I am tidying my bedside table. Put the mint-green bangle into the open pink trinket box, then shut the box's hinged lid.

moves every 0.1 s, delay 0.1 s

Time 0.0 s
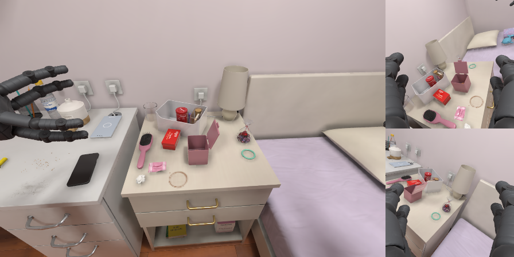C536 R604534322442515580575470559126t518426647i518574647m482574647r482426647e629598239 L437538322582507556550539422126t518574647i518426647m482426647r482574647e377602246

R500499499 L500499499
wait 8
R500499500
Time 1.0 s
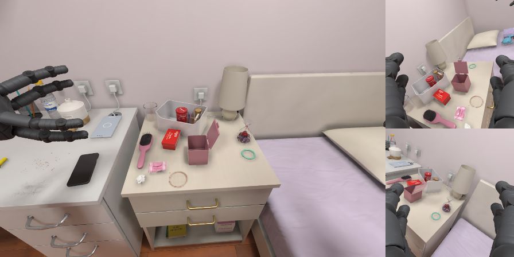C536 R604534322442515580575470559126t518426647i518574647m482574647r482426647e629598239 L437538322582507556550539422126t518574647i518426647m482426647r482574647e377602246

R498503504498502500500t500504500i500496500m500496500r500504500
R495508509496504500500t500505500i500495500m500495500r500505500
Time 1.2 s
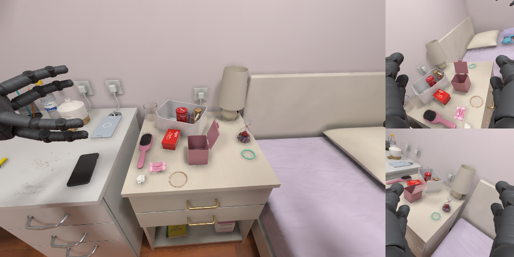C536 R604535322443515581575470559126t518426647i518574647m482574647r482426647e629598239 L437538322582507556550539422126t518574647i518426647m482426647r482574647e377602246

R491514515493506500500
R488520520490507501500t500504500i500496500m500496500r500504500
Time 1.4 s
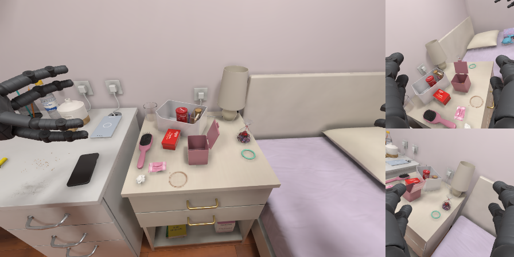C536 R603537325446518582577472557123t518430647i518569647m482569647r482431647e629598238 L437538322582507556550539422126t518574647i518426647m482426647r482574647e377602246

R486524523489508501500t500503500i500496500m500496500r500504500
R485526525489509500500t500504500i500496500m500496500r500504500
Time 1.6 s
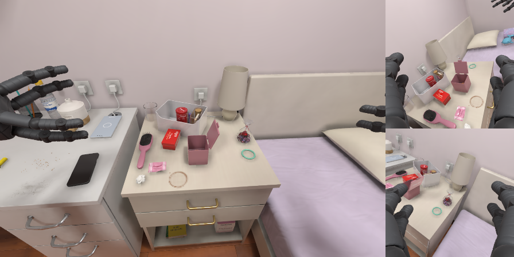C536 R600543330450525583581478555118t518433647i518567647m482567647r482433647e630597238 L437538322582507556550539422126t518574647i518426647m482426647r482574647e377602246

R484528526489510500500i500496500m500496500r500504500
R484528527489509501500t500504500i500496500m500496500r500504500
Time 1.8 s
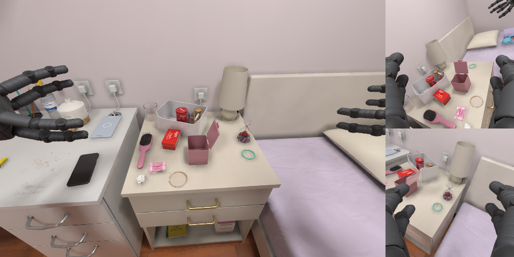C536 R596549336456532584584482551113t518435647i518564647m482564647r482436647e632595237 L437538322582507556550539422126t518574647i518426647m482426647r482574647e377602246

R485527527490508501500t500506500i500496500m500496500r500504500
R485528528490509500500t500504500i500496500m500496500r500504500
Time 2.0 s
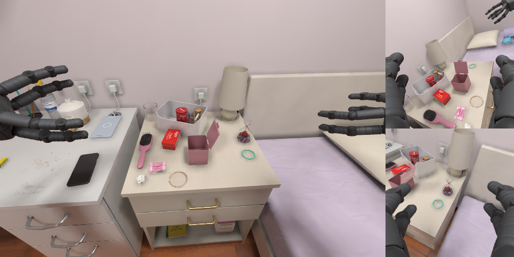C536 R593556342461539584588487547108t518438647i518562647m482562647r482438647e634592238 L437538322582507556550539422126t518574647i518426647m482426647r482574647e377602246

R485528527491508500500t500505500i500496500m500496500r500504500
R485527527492507501500i500495500m500495500r500505500e504487520
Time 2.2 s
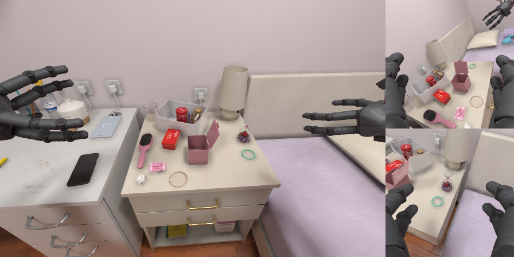C536 R590563348467545583590490542103t518441647i518559647m482559647r482441647e636588241 L437538322582507556550539422126t518574647i518426647m482426647r482574647e377602246

R484529528492506501500t500505500e500492524
R485528528494505500500t500507500i500495500m500495500r500505500e494498526
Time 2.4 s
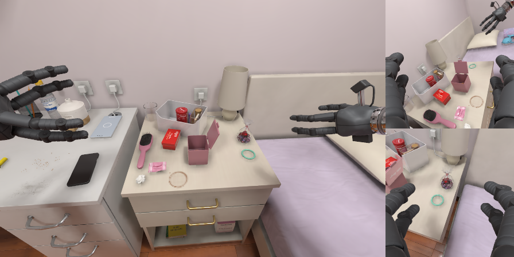C536 R586569355471550581592493538097t518443647i518557647m482557647r482443647e637584245 L437538322582507556550539422126t518574647i518426647m482426647r482574647e377602246

R485528527495504500500t500508500e489507526
R485528527496503501500t500507500i500495500m500495500r500505500e484514526
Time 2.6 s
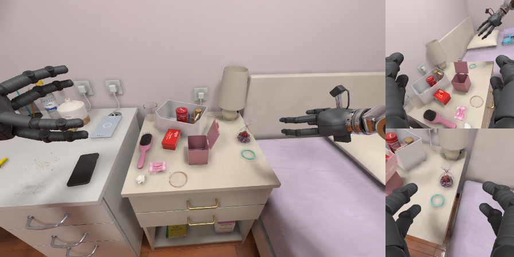C536 R583576361474554580594495535090t518448647i518554647m482554647r482446647e636584251 L437538322582507556550539422126t518574647i518426647m482426647r482574647e377602246

R485529527497503501500t500505500e480518525
R485531526497503500500t500505499i500495500m500495500r500505500e478519523
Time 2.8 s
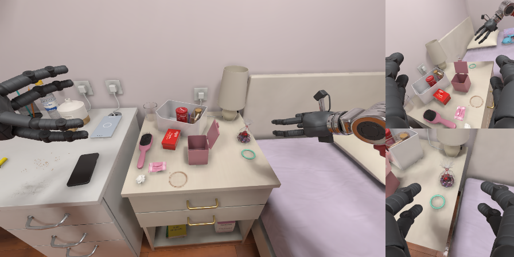C536 R580583367475557579594497533083t518452647i518552647m482552647r482448647e633586257 L437538322582507556550539422126t518574647i518426647m482426647r482574647e377602246

R487532525497503500500t500504498i500496500m500496500r500504500e478518520
R488533524496503500500t500505496i500495500m500495500r500505500e478517518
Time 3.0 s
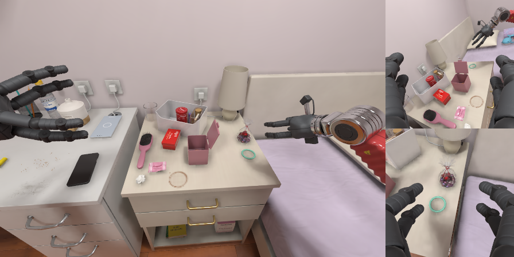C536 R576590373477559578595497530078t518456646i518549647m482549647r482451647e628590262 L437538322582507556550539422126t518574647i518426647m482426647r482574647e377602246

R490533521496503500500t500504495i500496500m500496500r500504500
R491533518497503500500t500499500i500495497m500495497r500505497
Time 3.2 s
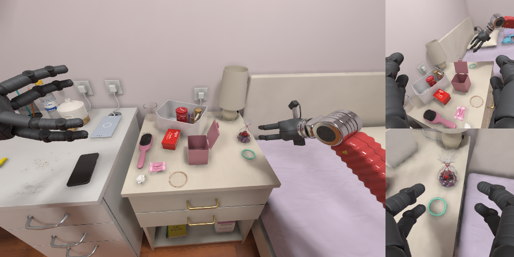C536 R574598378479561576596498529072t518459644i518547647m482547647r482453647e623594266 L437538322582507556550539422126t518574647i518426647m482426647r482574647e377602246

R493531515497503500500t500502497i500496496m500496496r500504496
R496525510497502500500t500505494i500495494m500495494r500505494
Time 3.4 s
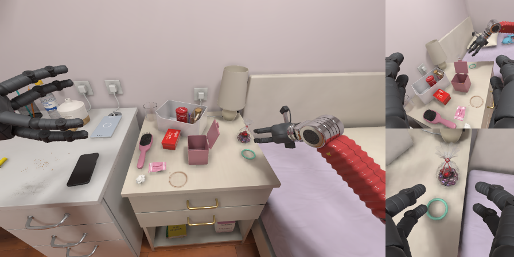C536 R572606382480563575596499526069t518458643i518543645m482543645r482457645e619597269 L437538322582507556550539422126t518574647i518426647m482426647r482574647e377602246

R497518506498502501500i500495493m500495493r500505493
R499512504t500503495i500495493m500495493r500505493
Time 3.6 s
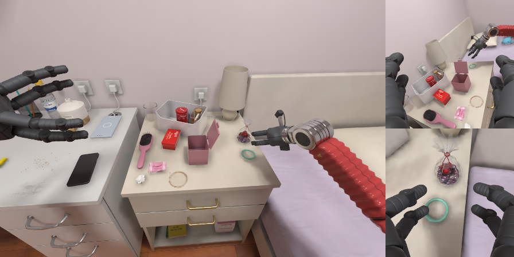C536 R571611384481565574597500525061t518463639i518540642m482540642r482460642e616599270 L437538322582507556550539422126t518574647i518426647m482426647r482574647e377602246

R500506502i500496493m500496493r500504493
Rt500501498i500497495m500497495r500503495
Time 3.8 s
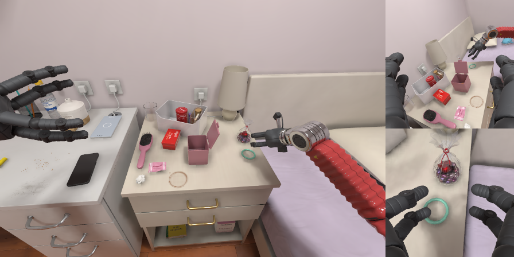C536 R571614385482565574597500524056t518465636i518536637m482536637r482464637e615600270 L437538322582507556550539422126t518574647i518426647m482426647r482574647e377602246

R500498499
Rt500501500i500499500m500499500r500501500
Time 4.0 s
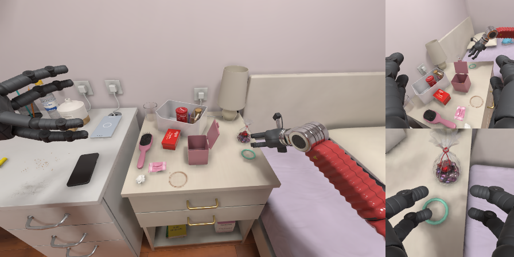C536 R571614385482565574597500524053t518465635i518534634m482534634r482466634e615600270 L437538322582507556550539422126t518574647i518426647m482426647r482574647e377602246

R500498499t500501503i500494499m500494499r500506499
Rt500499501i500501500m500501500r500499500
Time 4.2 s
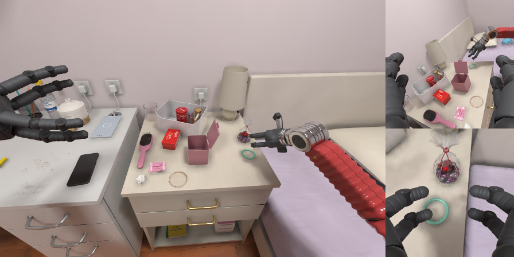C536 R571614385482565574597500524052t518465635i518534634m482534634r482466634e615600270 L437538322582507556550539422126t518574647i518426647m482426647r482574647e377602246

R500497499t500500498i500501500m500501500r500499500
R500496499r500497500
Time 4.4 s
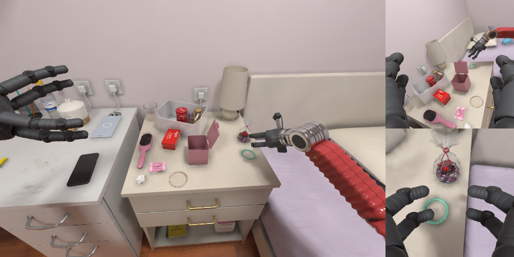C536 R571614385482565574597500524051t518465636i518532633m482532633r482468633e615600270 L437538322582507556550539422126t518574647i518426647m482426647r482574647e377602246

R500497499t500501498
hold
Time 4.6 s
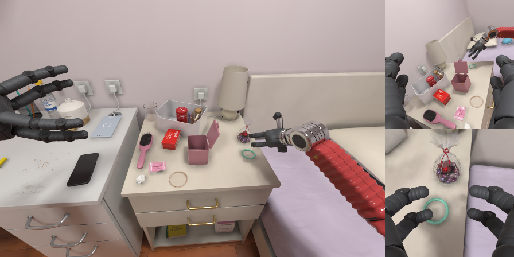C536 R571613385482565574597500524052t518466634i518533633m482533633r482466633e615600270 L437538322582507556550539422126t518574647i518426647m482426647r482574647e377602246

hold
R499506502t500503497i500498497m500498497r500503497
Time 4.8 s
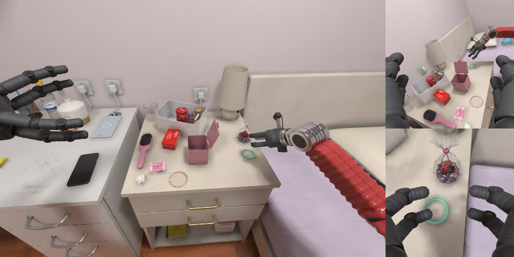C536 R571613385482565574597500524051t518466633i518533633m482533633r482466633e615600270 L437538322582507556550539422126t518574647i518426647m482426647r482574647e377602246

R497513505t500504499i500495499m500495499r500506499
R495519508t500501499i500500499m500500499r500501499
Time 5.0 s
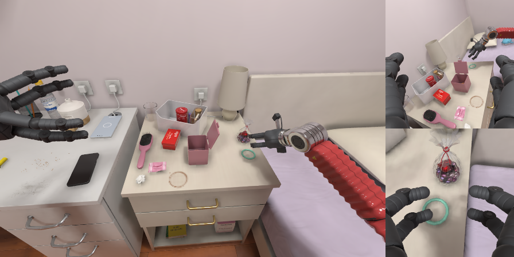C536 R570616386481565574597500524048t518468632i518532632m482532632r482468632e614600270 L437538322582507556550539422126t518574647i518426647m482426647r482574647e377602246

R495521509499500499500t500503499i500498499m500498499r500502499
R495522507i500498499m500498499r500502499e487509503
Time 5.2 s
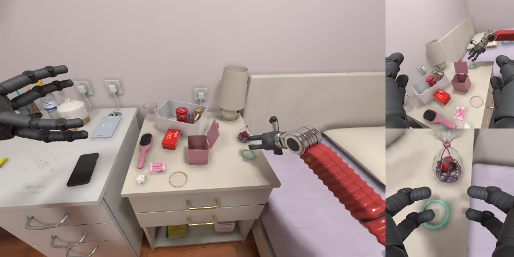C536 R569620387482565574597500524046t518469632i518531632m482531632r482469632e613602271 L437538322582507556550539422126t518574647i518426647m482426647r482574647e377602246

R496520506t500504499i500495499m500495499r500503499
R497519504t500506500r500505500
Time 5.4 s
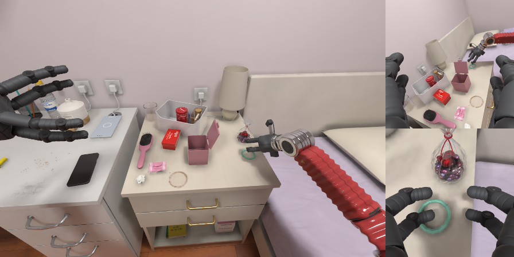C536 R568626389482566573597500524042t518471631i518530631m482530631r482471631e610603272 L437538322582507556550539422126t518574647i518426647m482426647r482574647e377602246

R498517503t500505500i500495500m500495500r500505500
R499514501i500495500m500495500r500505500
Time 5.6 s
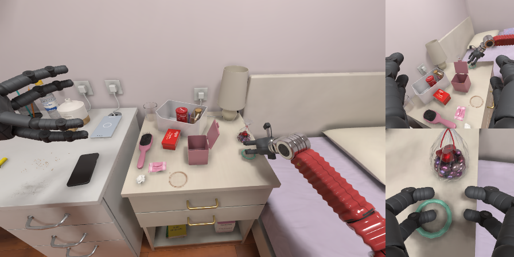C536 R568630390482566573597500524036t518475631i518527631m482527631r482473631e608605272 L437538322582507556550539422126t518574647i518426647m482426647r482574647e377602246

R500509500t500502500i500495500m500495500r500505500
Ri500495500m500495500r500505500
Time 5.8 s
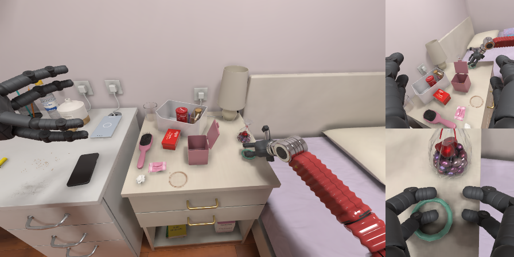C536 R568633390482566573597500524031t518477631i518524631m482524631r482476631e607606272 L437538322582507556550539422126t518574647i518426647m482426647r482574647e377602246

R500500500t500502500r500503500
Rt500503500
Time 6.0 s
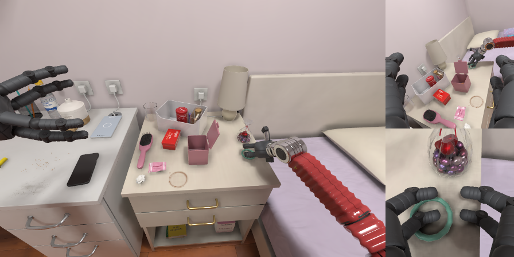C536 R567634391482566573597500524027t518478631i518521631m482521631r482479631e607606271 L437538322582507556550539422126t518574647i518426647m482426647r482574647e377602246

Rt500502499i500494498m500494498r500506498
Rt500502498i500494497m500494497
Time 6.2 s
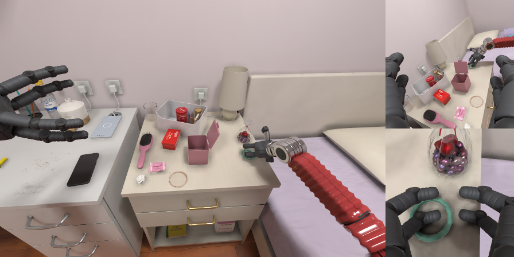C536 R567634391482566573597500524024t518479631i518520631m482520631r482479630e607606272 L437538322582507556550539422126t518574647i518426647m482426647r482574647e377602246

Rt500501499i500496498m500495498
Rt500501501i500503502m500503502r500498502
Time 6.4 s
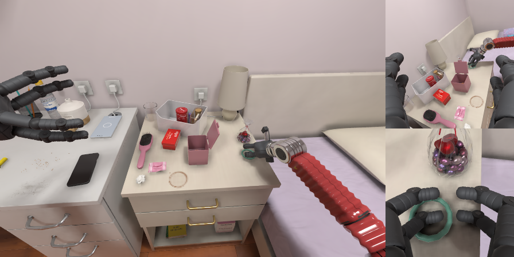C536 R567634391482566573597500524019t518480629i518515629m482516629r482484629e607606271 L437538322582507556550539422126t518574647i518426647m482426647r482574647e377602246

Ri500504502m500504502r500496502
R500499499t500501501i500500502m500500502r500499502
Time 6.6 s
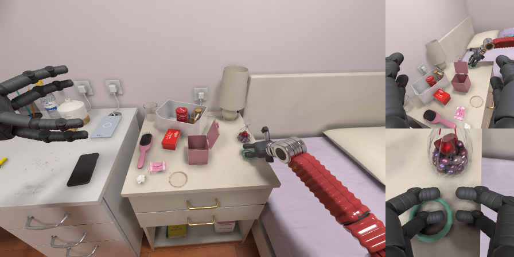C536 R567634391482566573597500524020t518481630i518517630m482516629r482484629e607606272 L437538322582507556550539422126t518574647i518426647m482426647r482574647e377602246

Rt500504500i500495500m500496501r500504501
Rt500506500r500504501
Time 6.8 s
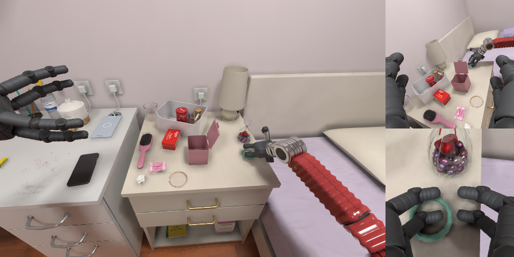C536 R568634391482566573597500524020t518481631i518517631m482517630r482483630e607606271 L437538322582507556550539422126t518574647i518426647m482426647r482574647e377602246

Ri500495500m500495500r500505500
Rt500504500i500495500m500495500r500505500
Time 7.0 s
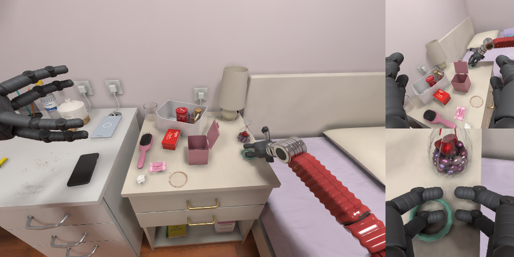C536 R568634391482566573597500524012t518486631i518513631m482514631r482486630e607606271 L437538322582507556550539422126t518574647i518426647m482426647r482574647e377602246

Rt500503500i500495500m500495500r500505500
Rt500503500i500495500m500495500r500505500
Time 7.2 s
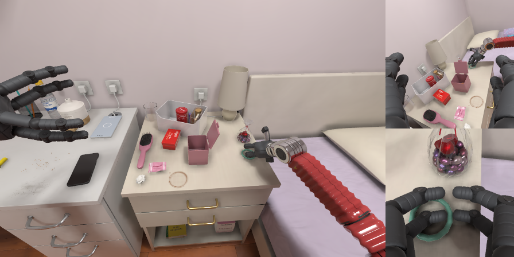C536 R567634391482566573597500524007t518488631i518511631m482511630r482489630e607606271 L437538322582507556550539422126t518574647i518426647m482426647r482574647e377602246

Rt500504500i500495500m500495500r500505500
Rt500504500i500495500m500501500r500499500
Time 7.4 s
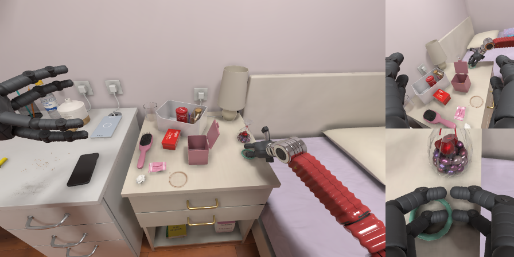C536 R567634391482566573597500524002t518489631i518508631m482510631r482490631e607606272 L437538322582507556550539422126t518574647i518426647m482426647r482574647e377602246

Rt500504500i500497500m500501500
Rt500505500
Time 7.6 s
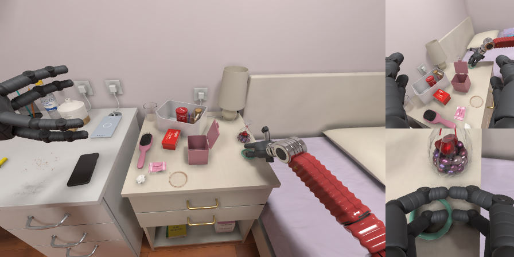C536 R568634391482566573597500524000t518492631i518506631m482510631r482490631e607606271 L437538322582507556550539422126t518574647i518426647m482426647r482574647e377602246

Rt500501498i500497497m500496498r500504498
Ri500496497
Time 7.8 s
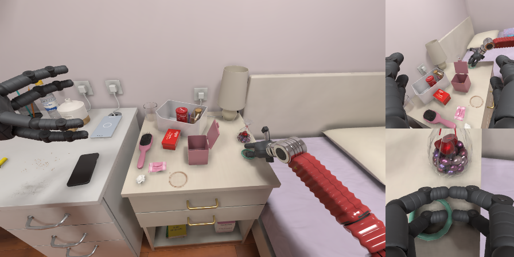C536 R568634391482566573597500524000t518493632i518506632m482510630r482489630e607606271 L437538322582507556550539422126t518574647i518426647m482426647r482574647e377602246

Rt500501498i500495497m500495499r500506499
hold
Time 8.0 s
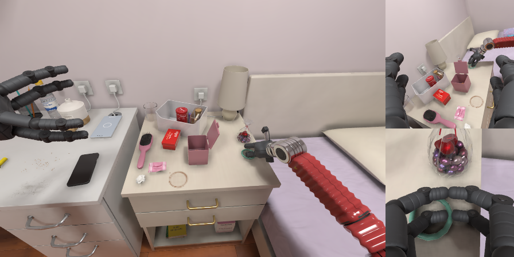C536 R567634391482566573597500524000t518492630i518505630m482510630r482490630e607606271 L437538322582507556550539422126t518574647i518426647m482426647r482574647e377602246

R500499500
R500492500500498498500m500495498r500505498
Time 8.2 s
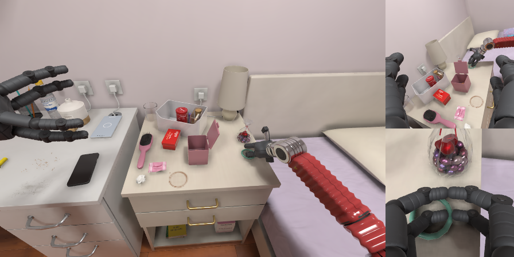C536 R567634391482566573597500524000t518492630i518505630m482510631r482490631e607606272 L437538322582507556550539422126t518574647i518426647m482426647r482574647e377602246

R499483500500496496500
R499472499501494494500
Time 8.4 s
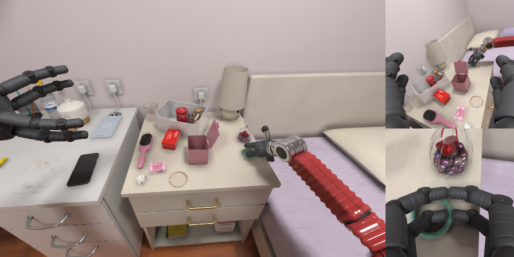C536 R567632390482566573596498526000t518492630i518505630m482510631r482491631e607605272 L437538322582507556550539422126t518574647i518426647m482426647r482574647e377602246

R498464499501492493500 L500498499
R498457499500492493500t500501499
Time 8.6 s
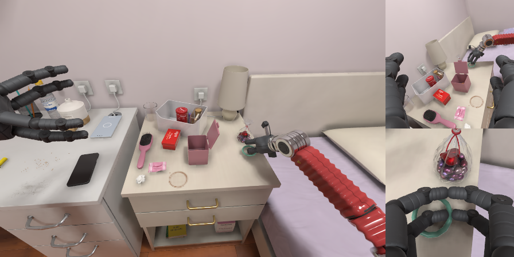C536 R567625390482567572595493531000t518492630i518505630m482510631r482491631e609603273 L437538322582507556550539422126t518574647i518426647m482426647r482574647e377602246

R498451499500492493500i500497499
R499451498500493494500e506480515
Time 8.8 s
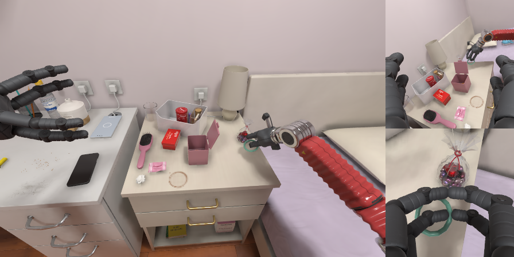C536 R567616390481567571592487537000t518492630i518505630m482509631r482491631e612598276 L437538322582507556550539422126t518574647i518426647m482426647r482574647e377602246

R499448499500494494500e503480517
R499448499500494494500e502478518
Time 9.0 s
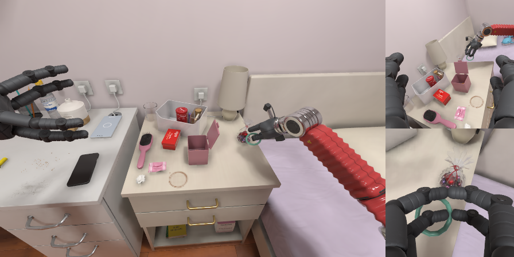C536 R566605390481568570589483541000t518492630i518504631m482509631r482491631e613594279 L437538322582507556550539422126t518574647i518426647m482426647r482574647e377602246

R498449499500494495500i500498498
R496449499500494495500
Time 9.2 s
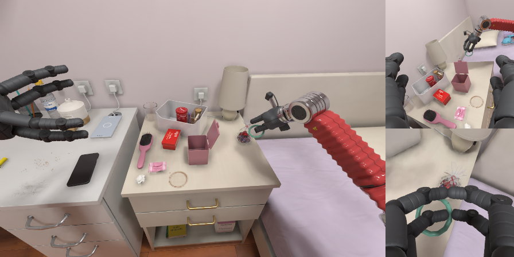C536 R566594390480569570587479545000t518492630i518504631m482509631r482491631e614589283 L437538322582507556550539422126t518574647i518426647m482426647r482574647e377602246

R492451499499493494500
R480457499500493494500
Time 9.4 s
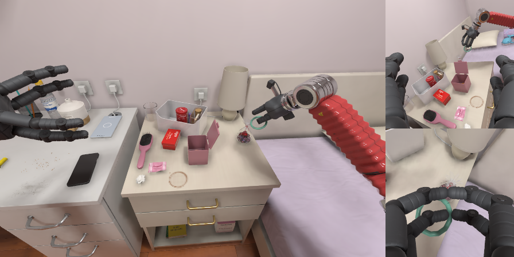C536 R565583390480570569583475549000t518492630i518505630m482509631r482491631e614584287 L437538322582507556550539422126t518574647i518426647m482426647r482574647e377602246

R468465499500493494500
R458478499500494494500e474490525
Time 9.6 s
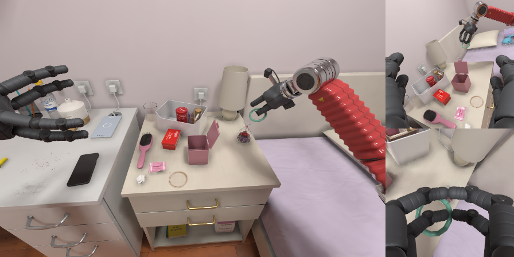C536 R559574390480571568579471554000t518492630i518505630m482509631r482491631e612578292 L437538322582507556550539422126t518574647i518426647m482426647r482574647e377602246

R452489499500494494500e471495523
R451497499500495495500e471497519
